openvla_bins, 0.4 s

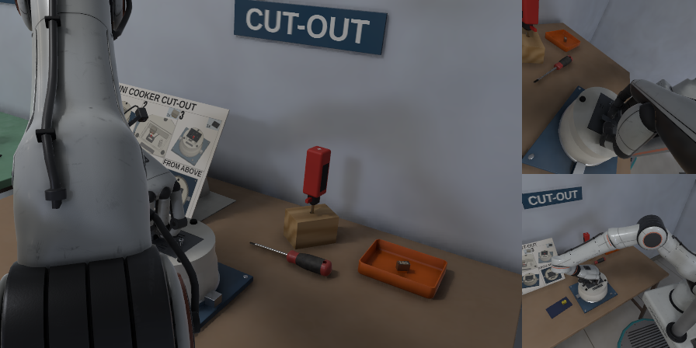R -197 121 916, 0 93 36, 81 21 -55, 0, tips 25 51 154, 26 81 156, 9 64 89, -15 61 80, -31 60 72. Base. Camera 590, 5 -92 -39

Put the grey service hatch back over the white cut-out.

127 127 130 128 128 128 1 128 128 128 128 128 128 128 128 128 128 128 128 128 128 128 128 128 128
